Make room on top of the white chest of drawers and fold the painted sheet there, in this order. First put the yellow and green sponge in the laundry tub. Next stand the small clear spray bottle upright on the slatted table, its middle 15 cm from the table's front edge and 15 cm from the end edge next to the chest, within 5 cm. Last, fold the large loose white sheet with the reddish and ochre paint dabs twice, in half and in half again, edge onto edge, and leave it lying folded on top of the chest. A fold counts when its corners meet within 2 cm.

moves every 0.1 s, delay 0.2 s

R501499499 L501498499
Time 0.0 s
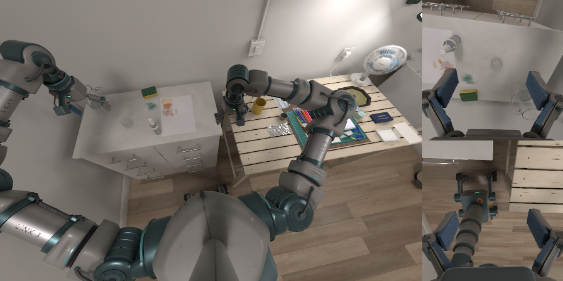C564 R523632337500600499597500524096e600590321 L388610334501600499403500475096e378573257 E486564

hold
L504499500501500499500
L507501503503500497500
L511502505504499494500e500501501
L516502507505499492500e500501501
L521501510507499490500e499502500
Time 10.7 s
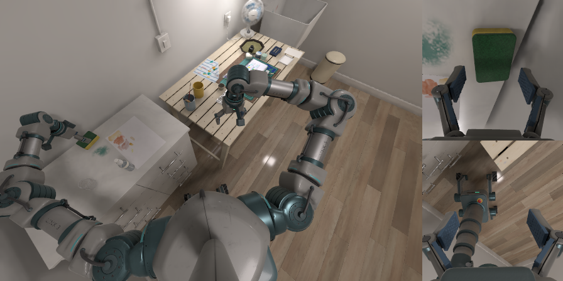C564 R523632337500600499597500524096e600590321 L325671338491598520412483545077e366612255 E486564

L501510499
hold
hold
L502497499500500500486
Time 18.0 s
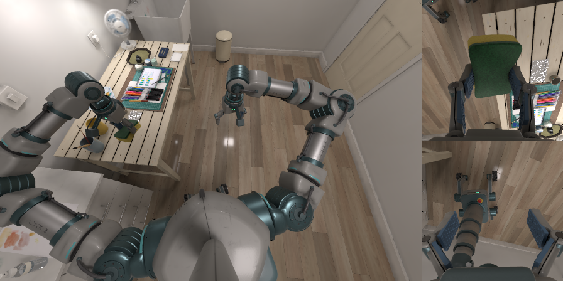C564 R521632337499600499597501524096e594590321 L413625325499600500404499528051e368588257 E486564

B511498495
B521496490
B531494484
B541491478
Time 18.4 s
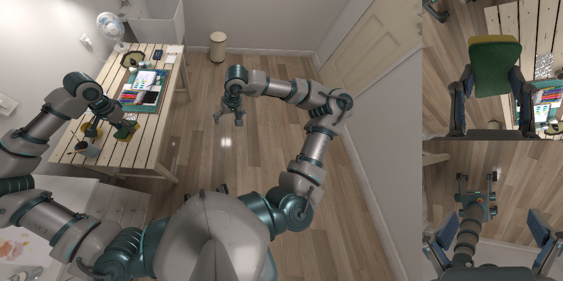C564 R521632338501600500597500524096e598590322 L413625326500600501404500527051e371589259 E486564

L506498503 B549489474
B556488471
B561488467
B564488465
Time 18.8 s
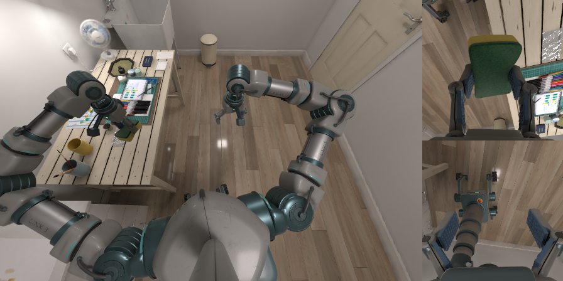C564 R523632338500600499597500524096e601590322 L415625326500600500404500528051e373588261 E486564

B565488465
B564487466
B563487466
B559488468
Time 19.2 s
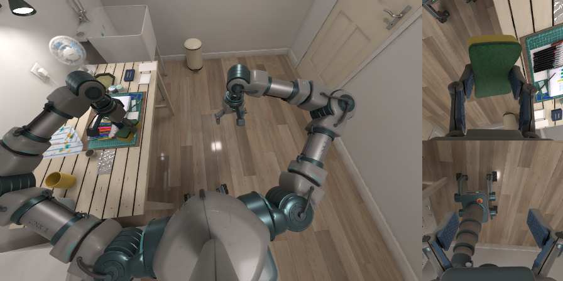C564 R523632337500600499597500524096e599590318 L415625326500600500404500528051e373588254 E486564

B551489472
B544491476
B536493480
B527495485
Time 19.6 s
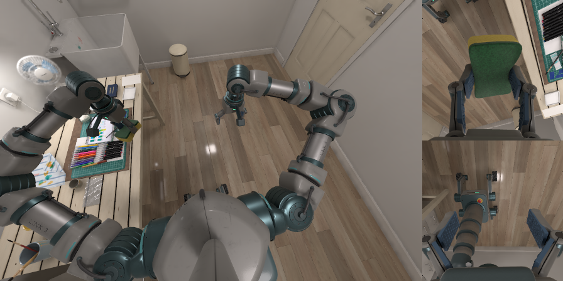C564 R523632337500600499597500524096e599590318 L415625325500600500404500528051e373588255 E486564

B517497491
hold
B502500500
B505500500
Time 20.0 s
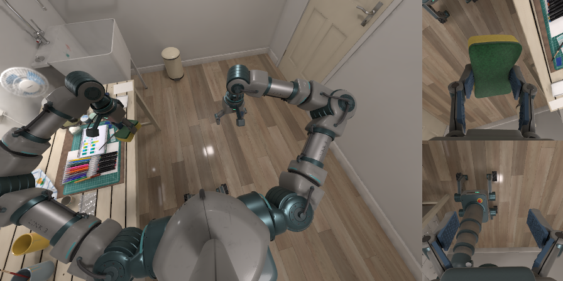C564 R523632337500600499597500524096e599590319 L415625325500600500404500528051e372588258 E486564

B509500500
B513500500
B517500500
B521501500
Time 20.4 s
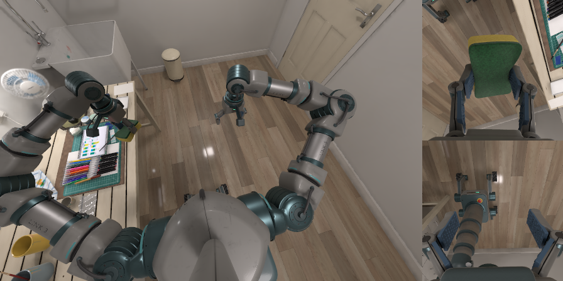C564 R523632338500600499597500524096e600590321 L415625326500600500404500528051e372588260 E486564

B524501501
B528501500
B531500500
B535501500
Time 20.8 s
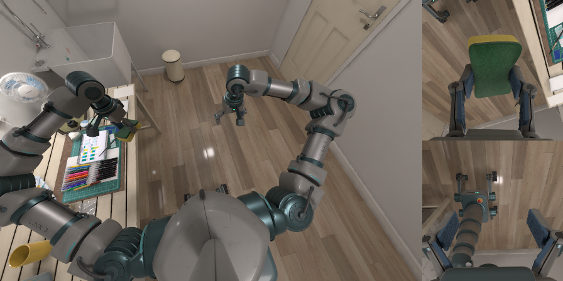C564 R523632338500600499597500524096e600590320 L415625326500600500404500528051e372588259 E486564

B538501500
B542501500
B545501500
B548501500
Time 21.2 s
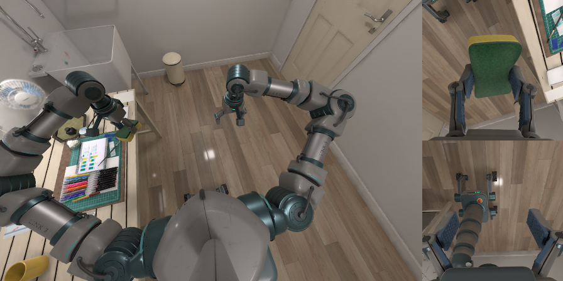C564 R523632338500600499597500524096e600590319 L415625326500600500404500528051e373588258 E486564

B551501500
B554501500
B556501500
B558501500
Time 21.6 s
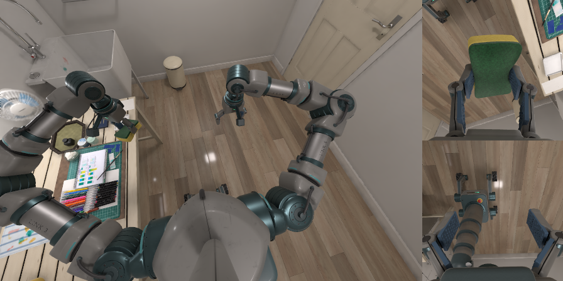C564 R523632338500600499597500524096e600590319 L415625326500600500404500528051e373588257 E486564

B560501500
B562501500
B566501500
B567501500
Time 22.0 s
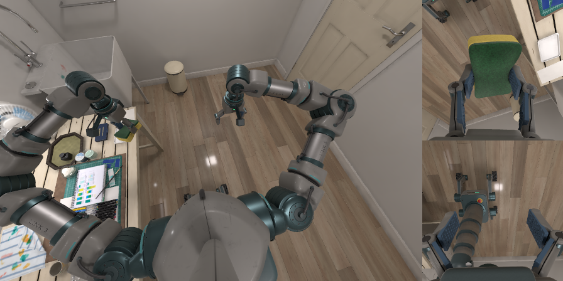C564 R523632337500600499597500524096e600590318 L415625326500600500404500528051e373588257 E486564

B568501501
B570502501
B572502500
B572501500
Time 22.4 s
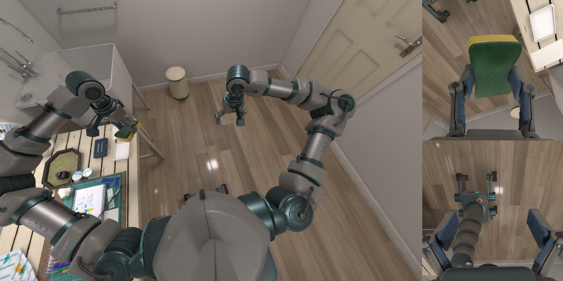C564 R523632337500600499597500524096e600590317 L415625326500600500404500528051e373588256 E486564

B573501500
B574501500
B575502500
B576502500
